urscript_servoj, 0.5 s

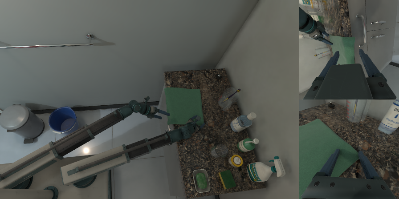R joints 76 103 102 25 -41 149, 309 -917 893, 45 -67 -59, -83 -56 0, 62. L joints -63 168 167 40 -48 -140, 360 -678 898, -12 -81 -57, 6 57 -82, 66. Torso joints 546. Camera -75 -443 2075, 43 -12 -90, -11 -99 7
servoj([1.3193, 0.103, 0.102, 0.4304, -0.7075, 2.6009]) # right
rq_move(58) # right
servoj([-1.0947, 0.168, 0.167, 0.6931, -0.8380, -2.4387]) # left
rq_move(46) # left
set_torso([0.546])

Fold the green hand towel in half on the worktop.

servoj([1.3221, 0.103, 0.102, 0.4326, -0.7079, 2.5974]) # right
rq_move(73) # right
set_torso([0.542])
